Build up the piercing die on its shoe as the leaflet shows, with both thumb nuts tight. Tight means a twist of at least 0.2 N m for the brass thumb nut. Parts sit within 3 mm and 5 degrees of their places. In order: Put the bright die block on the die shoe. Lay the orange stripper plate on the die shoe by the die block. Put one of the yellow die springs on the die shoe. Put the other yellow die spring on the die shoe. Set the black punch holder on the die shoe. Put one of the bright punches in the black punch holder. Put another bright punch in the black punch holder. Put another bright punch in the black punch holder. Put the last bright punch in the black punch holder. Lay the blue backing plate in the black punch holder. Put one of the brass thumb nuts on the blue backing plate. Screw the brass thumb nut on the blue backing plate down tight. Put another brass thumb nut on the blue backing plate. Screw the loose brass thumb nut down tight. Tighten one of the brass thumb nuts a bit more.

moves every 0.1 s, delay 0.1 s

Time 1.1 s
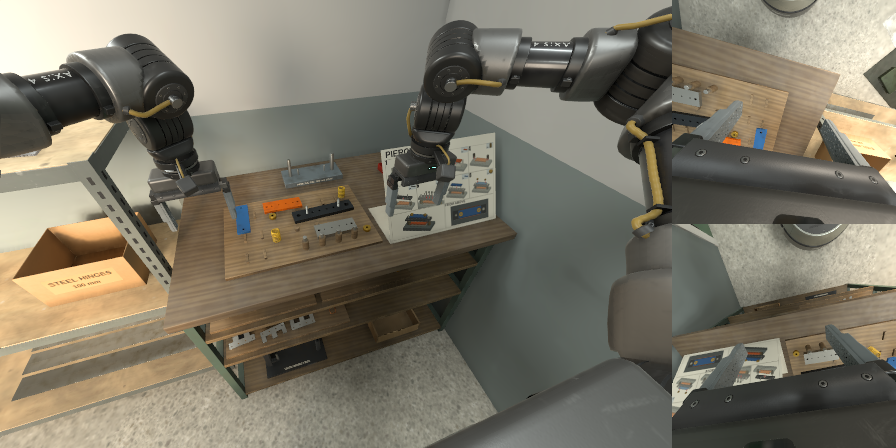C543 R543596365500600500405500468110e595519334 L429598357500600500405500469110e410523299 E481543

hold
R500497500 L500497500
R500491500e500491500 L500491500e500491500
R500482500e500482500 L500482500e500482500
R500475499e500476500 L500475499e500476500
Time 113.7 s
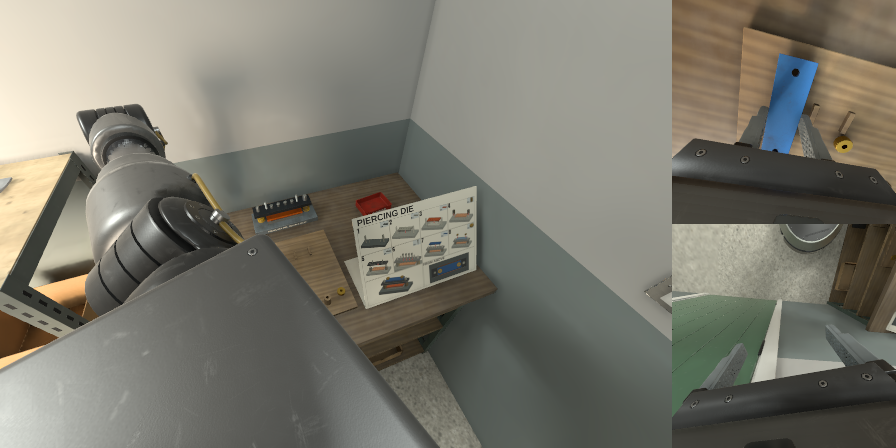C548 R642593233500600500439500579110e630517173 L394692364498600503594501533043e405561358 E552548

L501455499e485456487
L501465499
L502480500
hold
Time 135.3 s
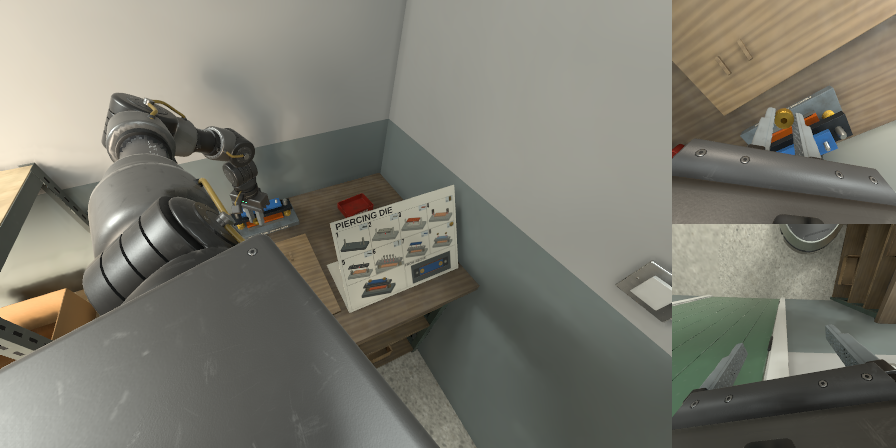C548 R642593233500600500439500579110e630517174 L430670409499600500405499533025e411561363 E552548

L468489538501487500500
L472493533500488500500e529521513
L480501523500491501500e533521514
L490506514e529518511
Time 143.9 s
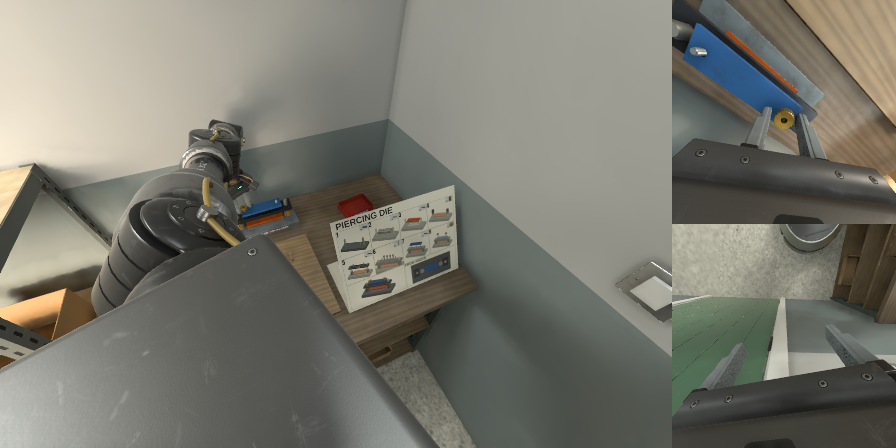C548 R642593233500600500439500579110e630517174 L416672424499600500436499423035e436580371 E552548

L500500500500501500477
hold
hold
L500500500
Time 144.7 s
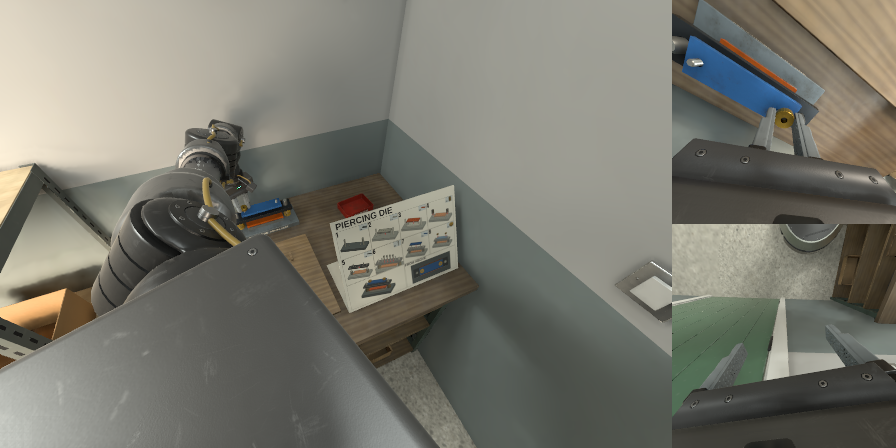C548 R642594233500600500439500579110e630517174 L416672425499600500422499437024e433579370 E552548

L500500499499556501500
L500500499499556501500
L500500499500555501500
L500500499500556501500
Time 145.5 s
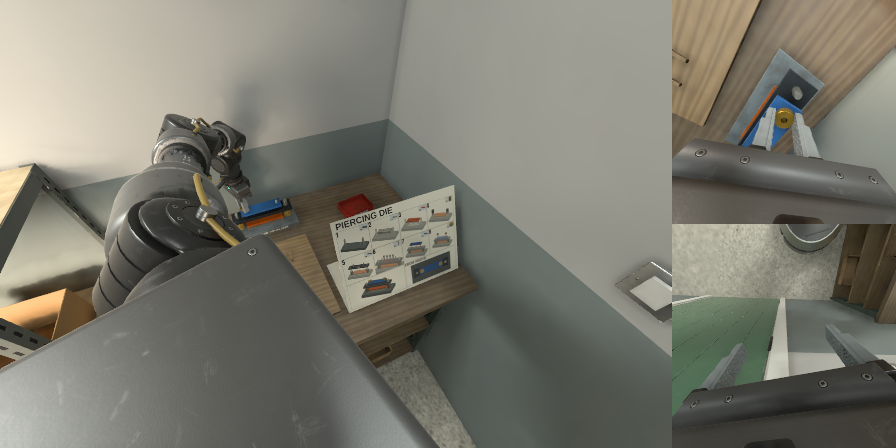C548 R642593233500600500439500579110e630517174 L416672425499600502437498578024e425572369 E552548

L500501499500555501500
L500501499500555501500
L500501499500556501500
L500501499500556501500
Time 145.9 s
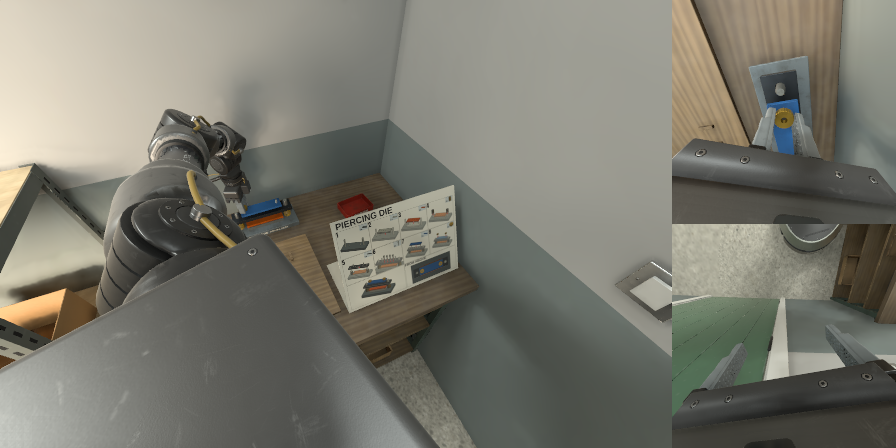C548 R642593233500600500439500579110e630517174 L416672425500600502510498599024e424571369 E552548

L500501499500555501500
L500501498500555501500
L500501498500556500500
L500501498500556500500
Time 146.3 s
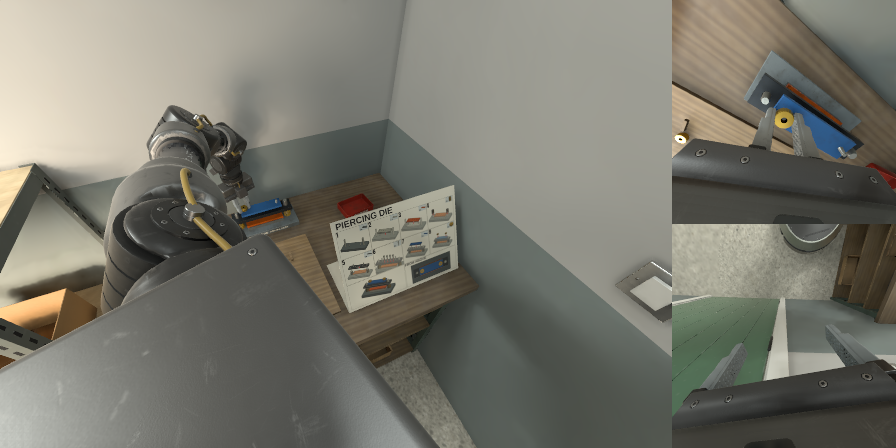C548 R642593233500600500439500579110e630517174 L416672425500600501577499564024e425569369 E552548

L500501498500556500500
L500501498500556500500
L500501498500555500500
L500501498500555500500
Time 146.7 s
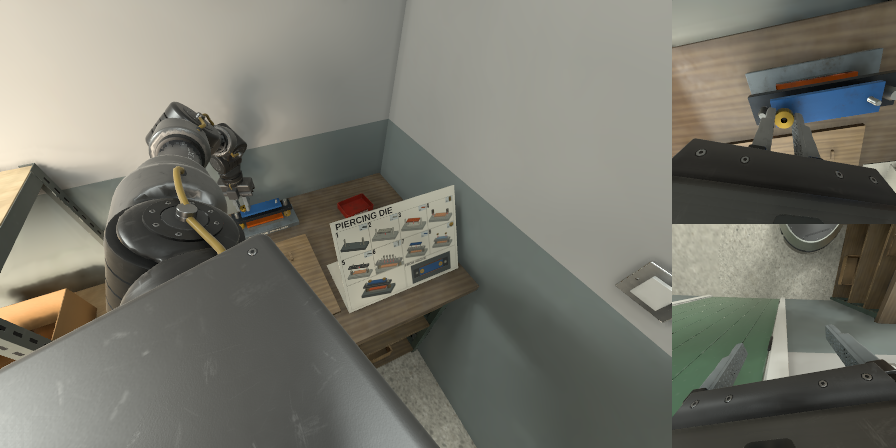C548 R642593233500600500439500579110e630517174 L416672425500600501599500490024e425568370 E552548

L500501498500555500500
L500501498499555500500
L500501498499556500500e503502501
L500501498499555500500
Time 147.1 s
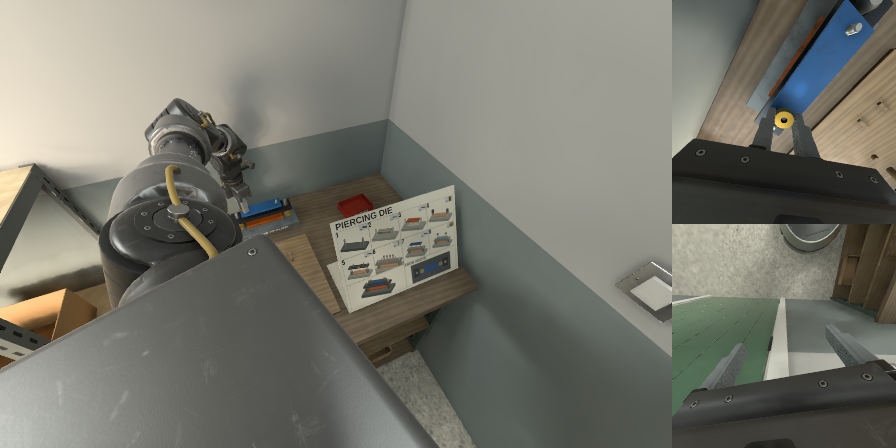C548 R642593233500600500439500579110e630517174 L416672425500600500563501423024e426567370 E552548

L500501498499543500500
L500501497500523500500
L500501497500507500500
hold
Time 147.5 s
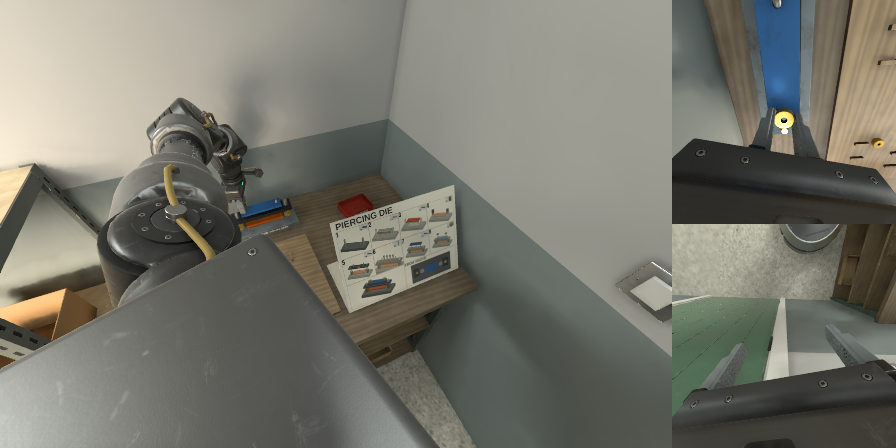C548 R642593233500600500439500579110e630517174 L416672425499600500510500400024e426566370 E552548

hold
L500501498499499500514
L500501498499499500511
hold
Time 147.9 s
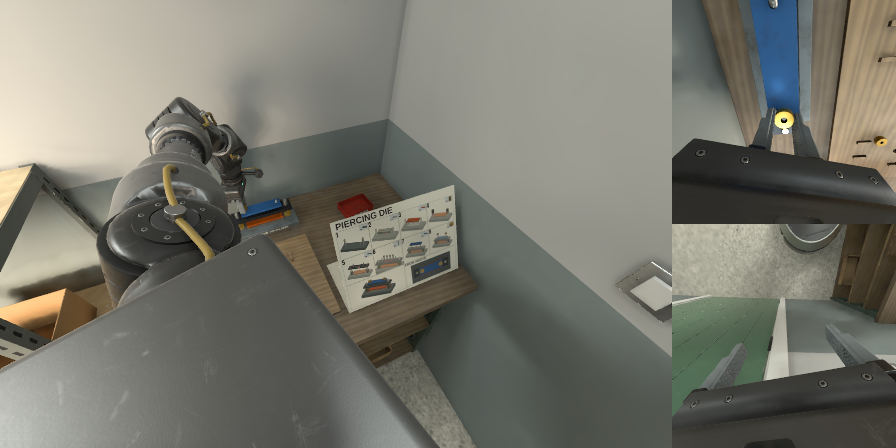C548 R642593233500600500439500579110e630517174 L416672425499600500508500400024e426566370 E552548

hold
L500500500500496500500
L501500500500477500500
L501499501500456500500
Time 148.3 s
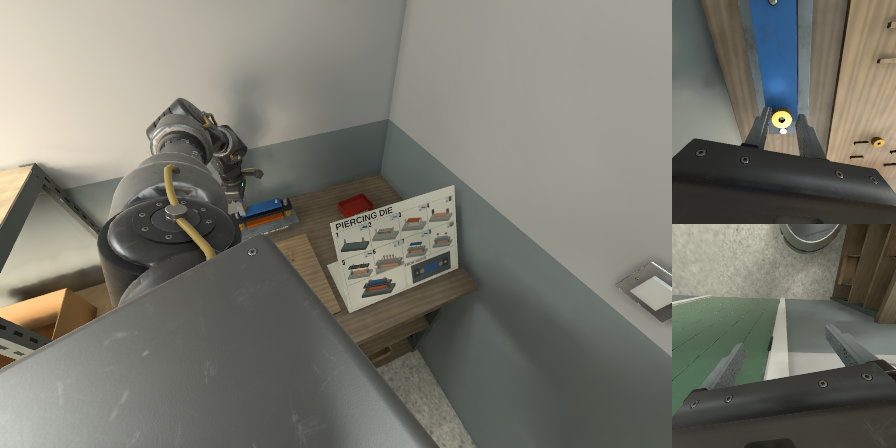C548 R642593233500600500439500579110e630517174 L416673424499600500513500401035e426567371 E552548

L500499501500444500500
L500500500501441500500
L500500500501441500500
L499499500501441500500
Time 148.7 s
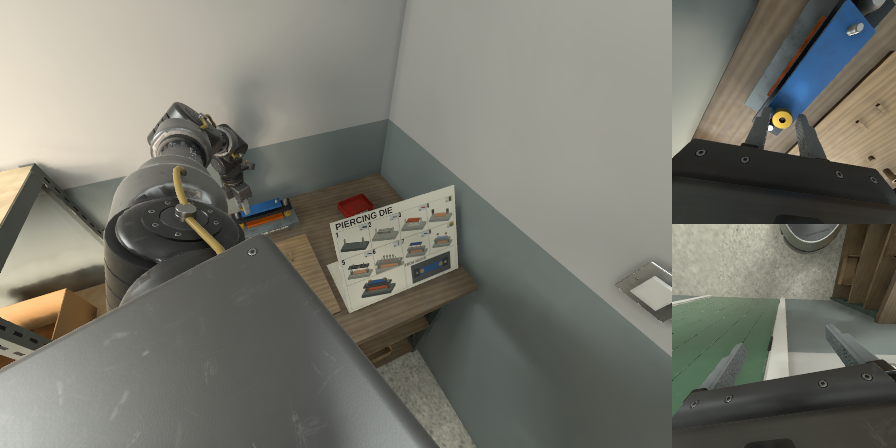C548 R642593233500600500439500579110e630517174 L416673424500600500579501439035e426568370 E552548

L500499500500441499500
L500499501500441499500
L501500501500442500500
L500500500500442500500
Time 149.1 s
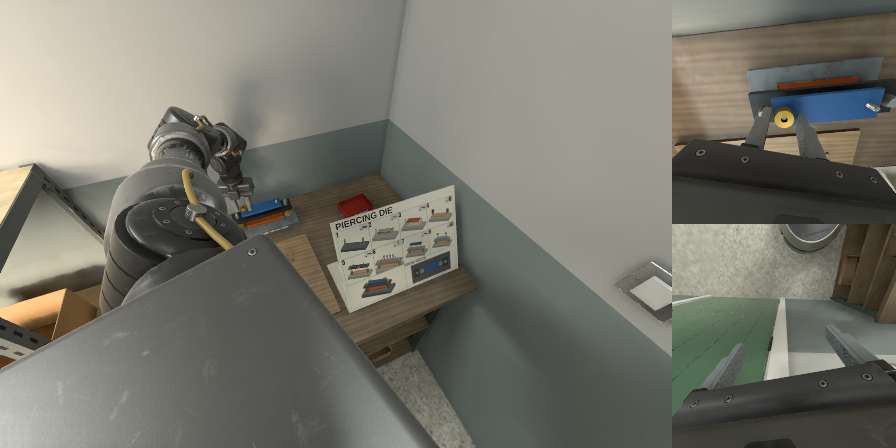C548 R642593233500600500439500579110e630517174 L416672425500600501596500528035e425571369 E552548

L500500500500442500500
L499499500501441500500
L500500500501441500500
L500500500500441500500
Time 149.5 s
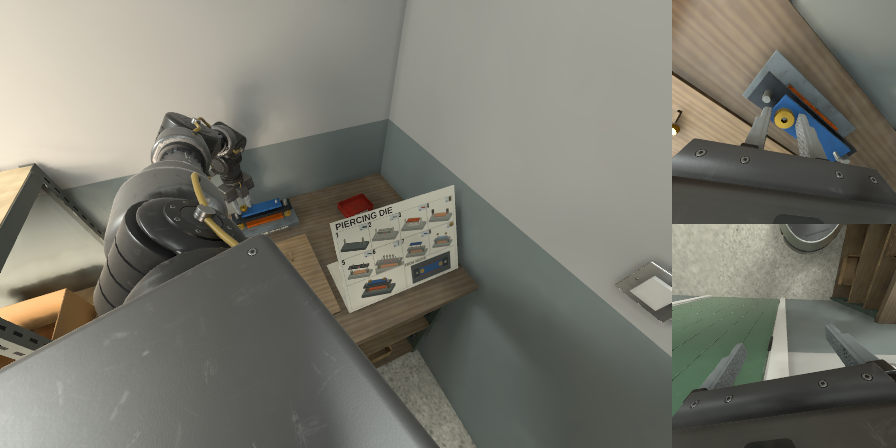C548 R642593233500600500439500579110e630517174 L416672425499600502554499584035e425572369 E552548

L500500500500441499500
L501500501500441499500
L499499500500441500500
L500500500500442500500
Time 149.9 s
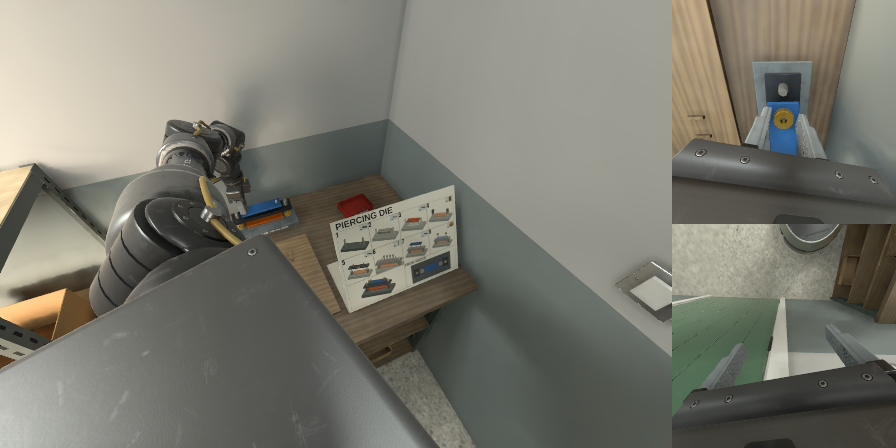C548 R642593233500600500439500579110e630517174 L416672425499600501474498596035e426575369 E552548

L500500500501442500500
L501500500501441499500
L500500499500442499500e512505503
L500500499500441499500
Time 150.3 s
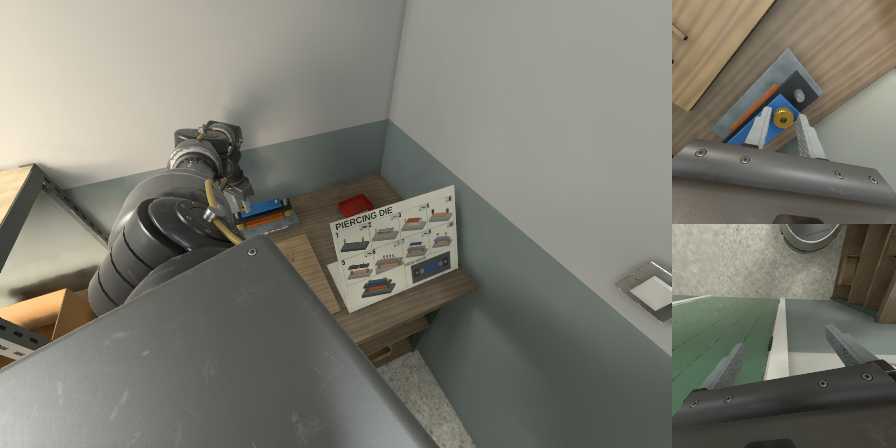C548 R642593233500600500439500579110e630517174 L416672425498600501411498546035e430579369 E552548

L500499500500442500500
L500500500500442499500
L500500500500442499500
L500500499500444499500e498499500
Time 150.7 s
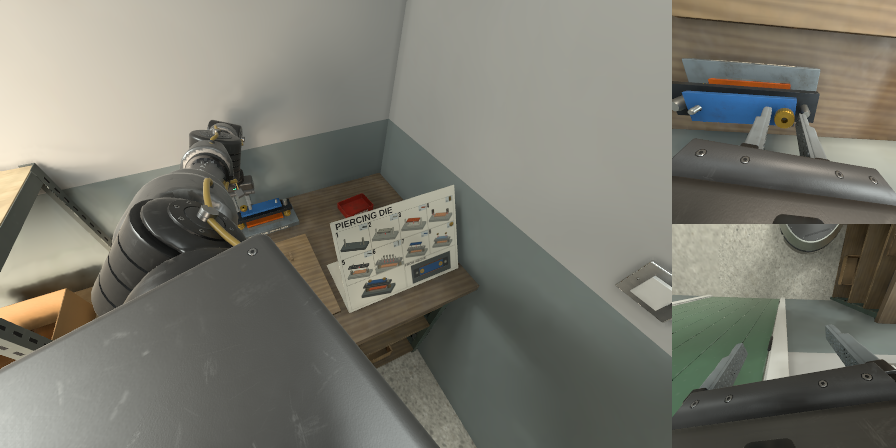C548 R642593233500600500439500579110e630517174 L416672424498600500406498466035e436580371 E552548

L500500500500458500500
L499500500500475500500
L500500500500489500500
hold
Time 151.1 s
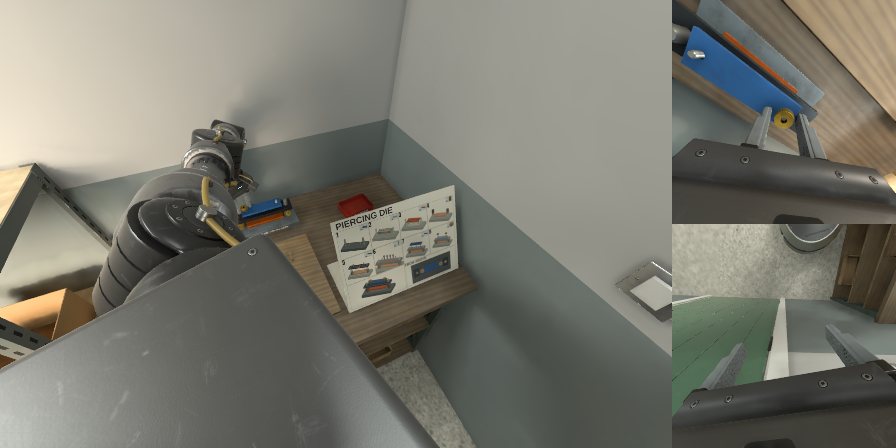C548 R642593233500600500439500579110e630517174 L416672424499600500435499424035e437580371 E552548

hold
L500499500500500500477
hold
hold
hold
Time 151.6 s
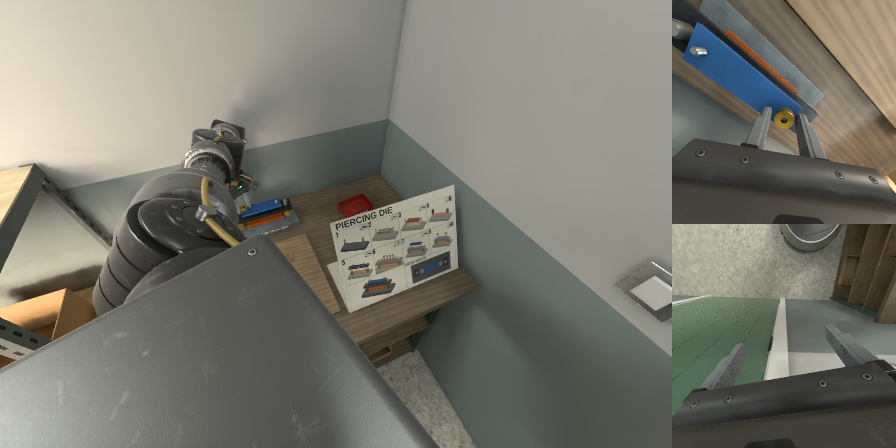C548 R642593233500600500439500579110e630517174 L416672424499600500436499423033e437580371 E552548

hold
L500500500
L500500500500504500500
L500500500500522500500e486494497
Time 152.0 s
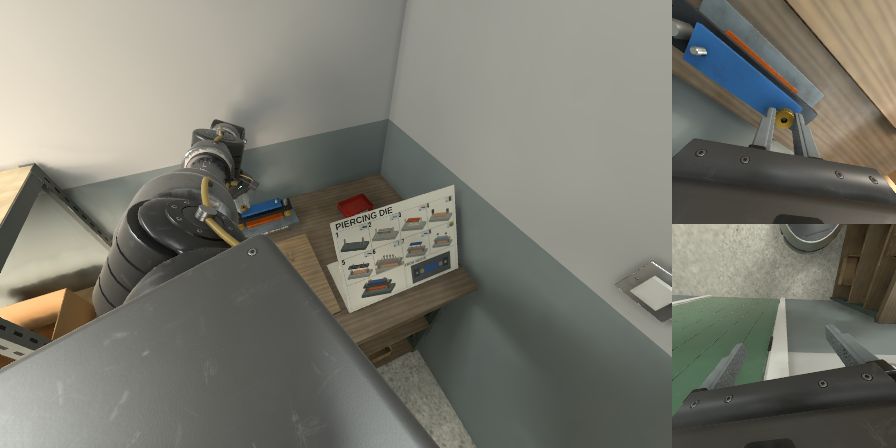C548 R642593233500600500439500579110e630517174 L416672424499600500436499423024e437580371 E552548

L500500500500542500500
L500500500500553500500e484493497
L500500500500556501500
L500500500500556501500
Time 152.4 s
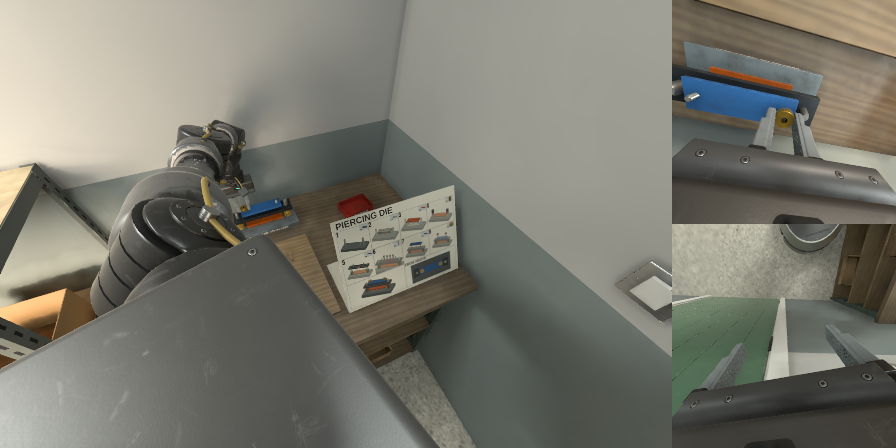C548 R642593233500600500439500579110e630517174 L416672425499600500404499471024e431578370 E552548

L500500499499556501500
L500500499499555501500
L500500499500556501500
L500501499500555501500
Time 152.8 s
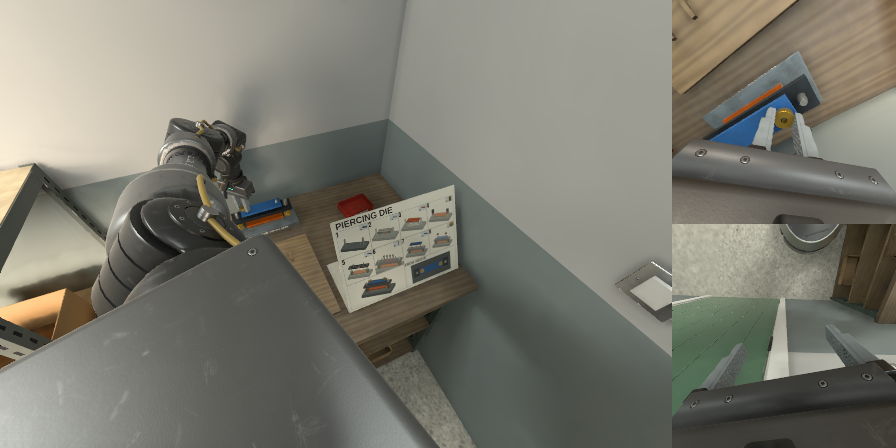C548 R642593233500600500439500579110e630517174 L416672425499600501412499547024e427575369 E552548

L500501499500555502500
L500501499500556502500
L500501499500555501500
L500501499499556501500
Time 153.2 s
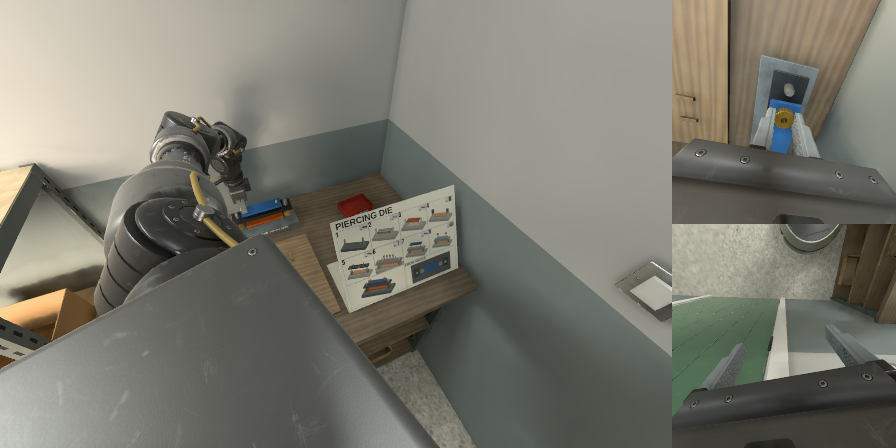C548 R642593233500600500439500579110e630517174 L416672425499600502471498596024e425572369 E552548

L500501499499555501500
L500501499500555501500
L500501499500555501500
L500501499500555501500
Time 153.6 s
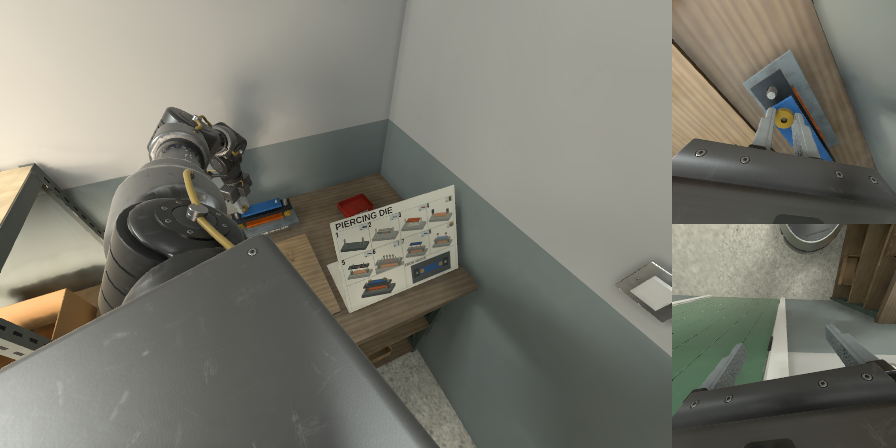C548 R642593233500600500439500579110e630517174 L416672425499600502555499583024e424570369 E552548

L500501498500556500500
L500501498500556500500
L500501498500555500500
L500501498500555500500
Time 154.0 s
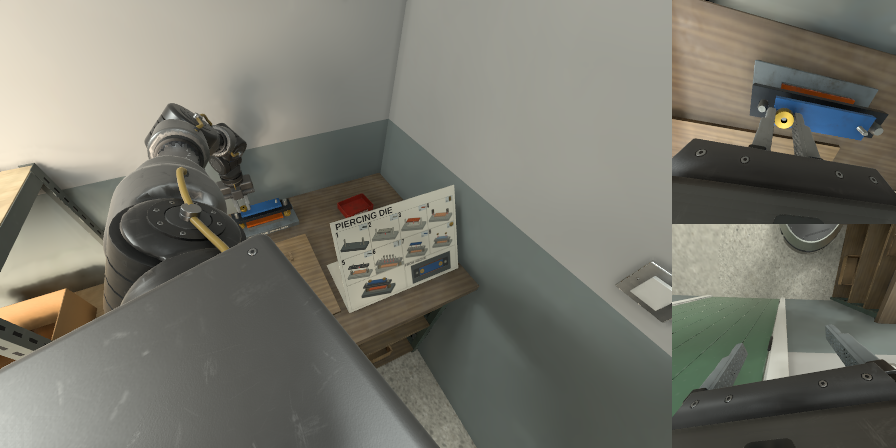C548 R642593233500600500439500579110e630517174 L416672425500600501596500529024e424568369 E552548

L500501498500556500500
L500501498499556500500
L500501498499555500500
L500501498499555500500
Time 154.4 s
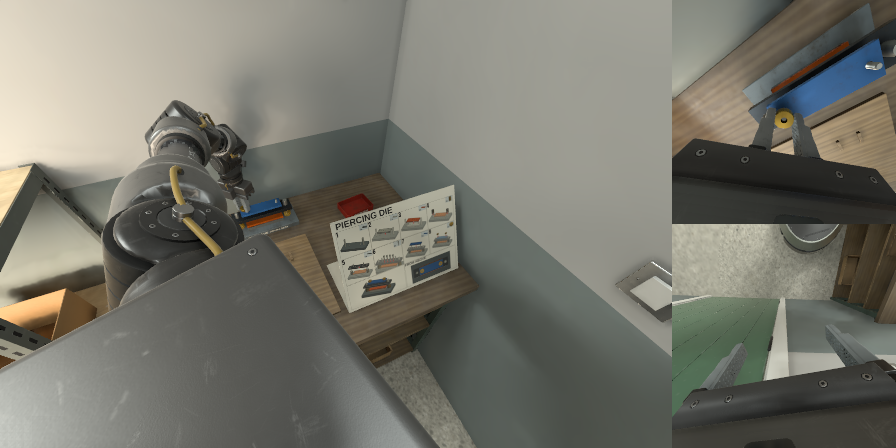C548 R642593233500600500439500579110e630517174 L416672425500600501588500453024e425567370 E552548

L500501498500556500500
L500501497500556500500e500501501
L500501497499553500500
L500501497499534500500
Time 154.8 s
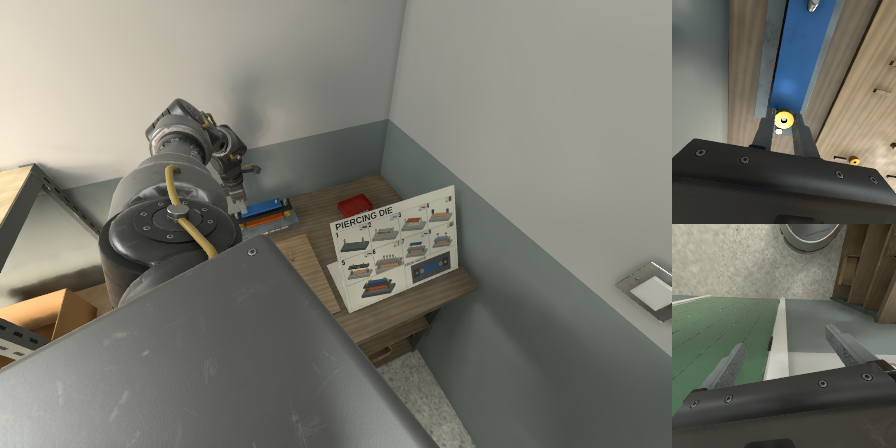C548 R642594233500600500439500579110e630518174 L416673425500600501529501404024e426567370 E552548

hold
hold
L500501497499500500500
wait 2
L500501497499499500514
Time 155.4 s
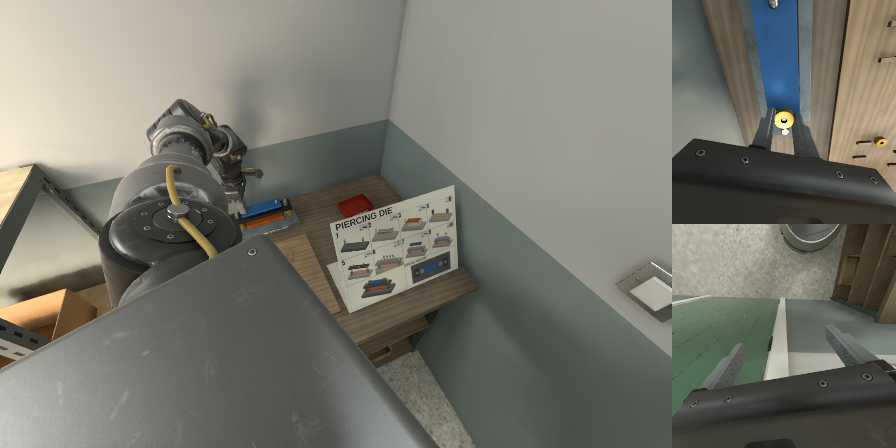C548 R642594233500600500439500579110e630518174 L416673425500600500508500400024e426567370 E552548

L500501497499499500511
hold
hold
hold
L500500501
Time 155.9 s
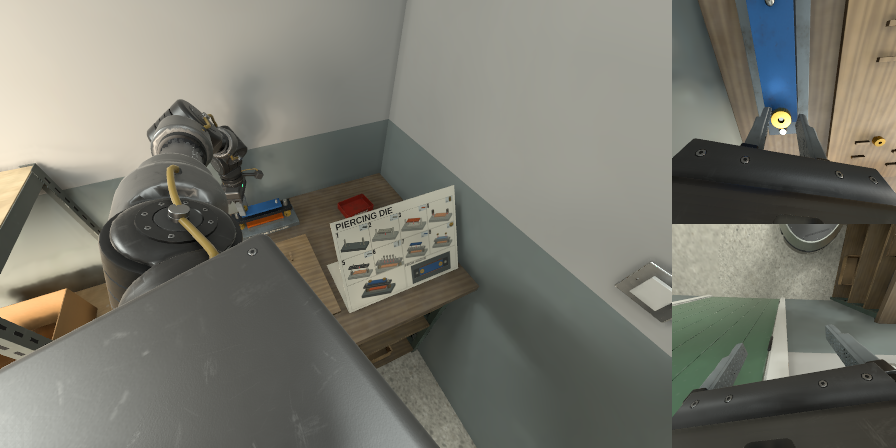C548 R642594233500600500439500579110e630518174 L416673424500600500509500400035e426567371 E552548

L500500501500488500500
L500500501500466500500
L500499500500448500500
L500499500500442501500
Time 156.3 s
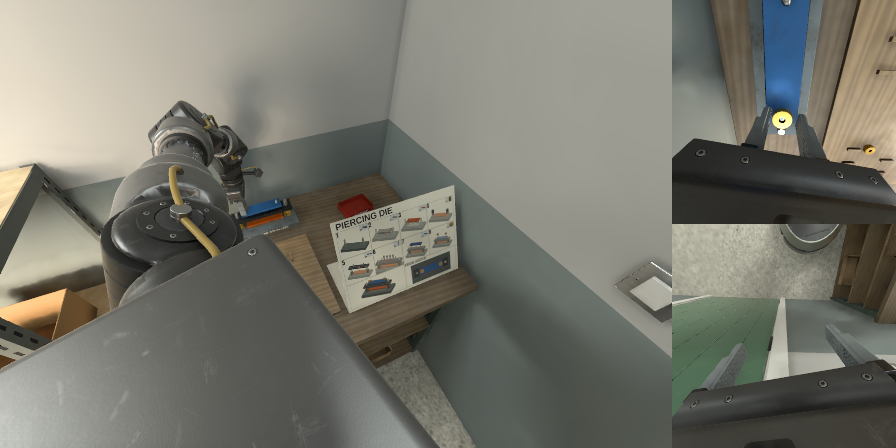C548 R642594233500600500439500579110e630518174 L416673425500600499529500404035e427568370 E552548

L500499500500441501500
L501500500500442500500
L500500500500441500500
L500500500500441500500
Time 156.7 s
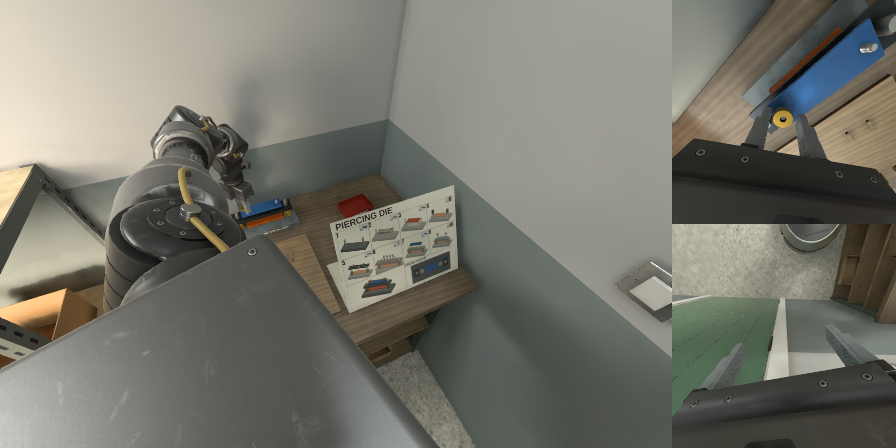C548 R642594233500600500439500579110e630518174 L416673425500600500590500456035e426570370 E552548

L500500500500441500500
L500500501500441500500
L501500500500441500500
L500500500500442500500
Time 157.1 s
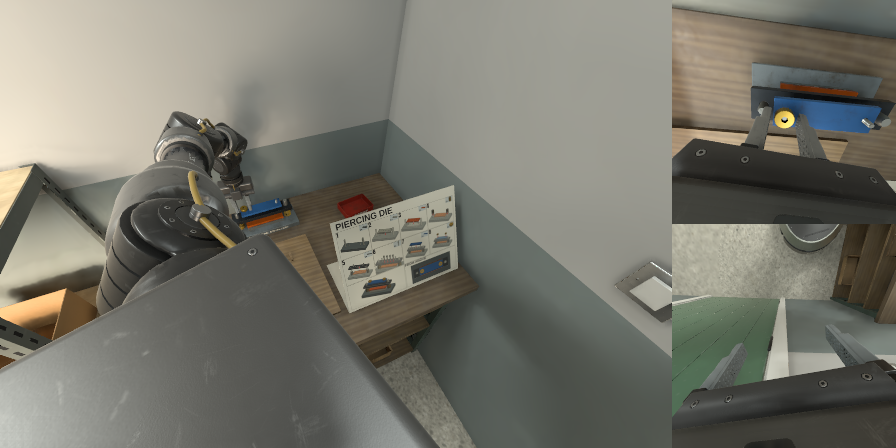C548 R642594233500600500439500579110e630518174 L416673425500600500589500546035e427573369 E552548

L499499500500441500500
L500499500500442500500
L500500501500441500500
L500500501500441499500
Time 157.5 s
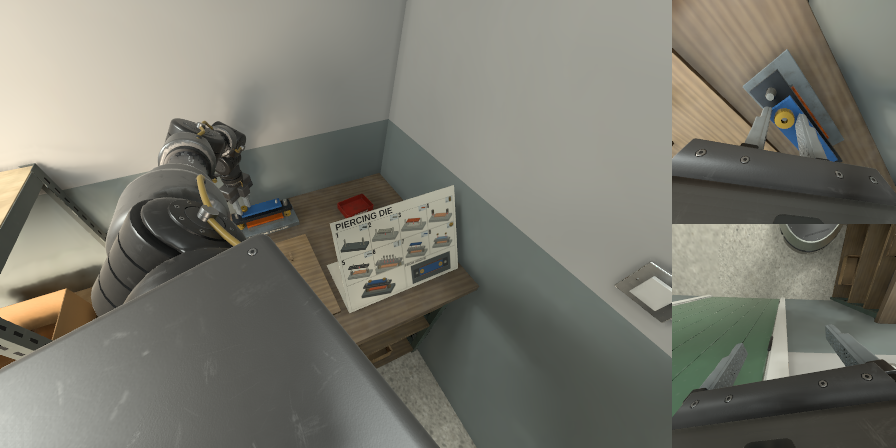C548 R642594233500600500439500579110e630518174 L416673425500600501536499593035e427575369 E552548

L500500500500441499500
L500500500500441500500
L500500499500442500500
L501500499500442500500
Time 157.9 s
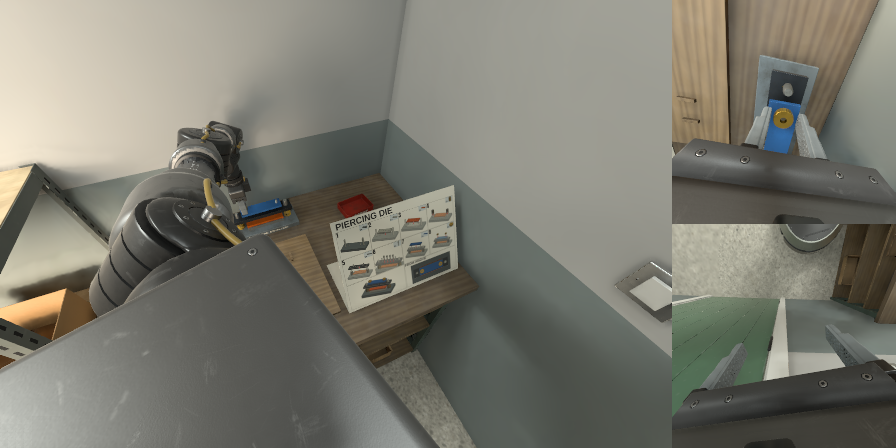C548 R642594233500600500439500579110e630518174 L416673425500600501455499589035e432579370 E552548

L500500499499441499500
L500499500500441499500
L499499500500441499500
L501500500500442499500
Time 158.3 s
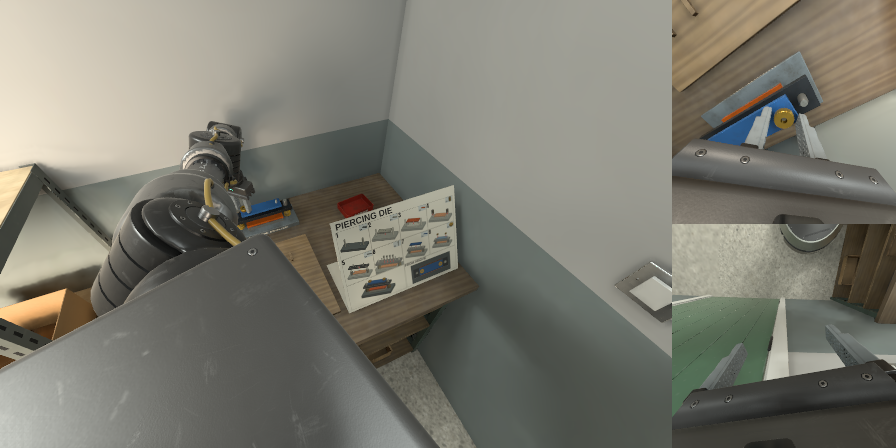C548 R642594233500600500439500579110e630518174 L416673424499600501404499526035e436581371 E552548

L500500500499441500500
L501500500499442500500e495498499
L500500500500451500500e496499500
L499500499500467499500
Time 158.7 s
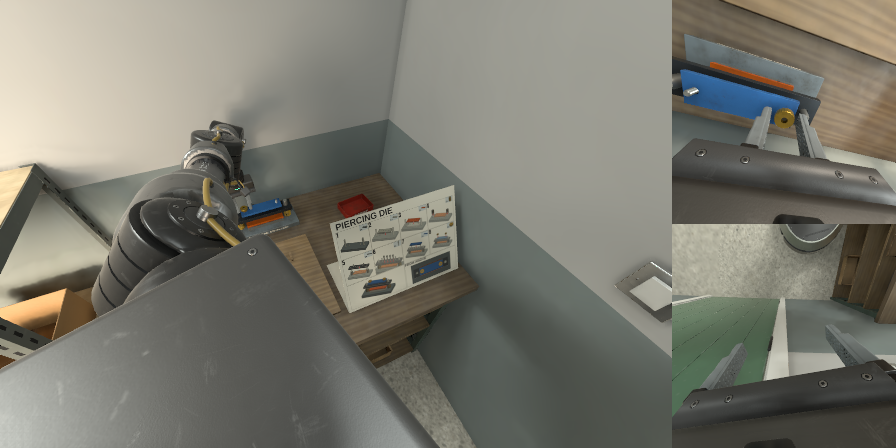C548 R642594233500600500439500579110e630517174 L416673425499600500415499447035e436580371 E552548

L499500499500483499500
L500499500500494500500
hold
L500500500
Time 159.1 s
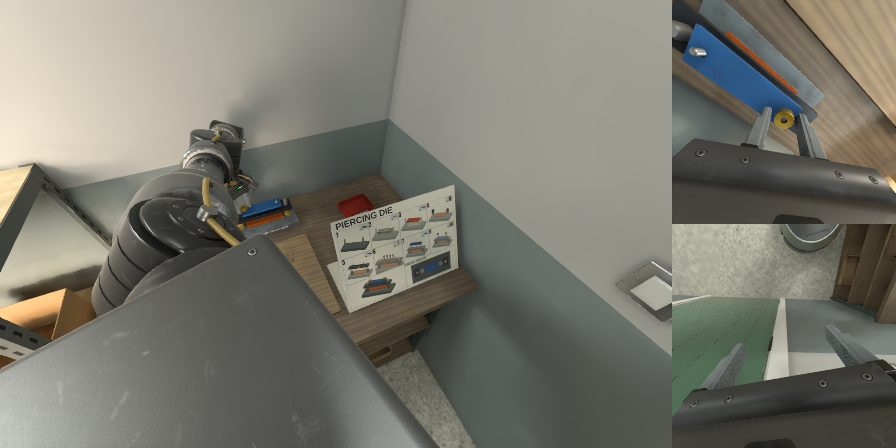C548 R642593233500600500439500579110e630517174 L416673424499600500436499423035e436580371 E552548

L500500500500500500477
hold
hold
hold
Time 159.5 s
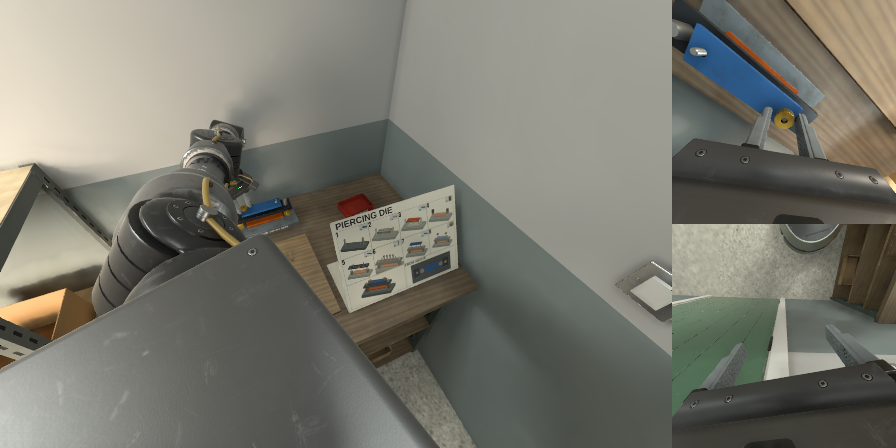C548 R642593233500600500439500579110e630517174 L416673424499600500436499423027e436580371 E552548

L500500500
hold
L500500500500512500500
L500500500500533500500
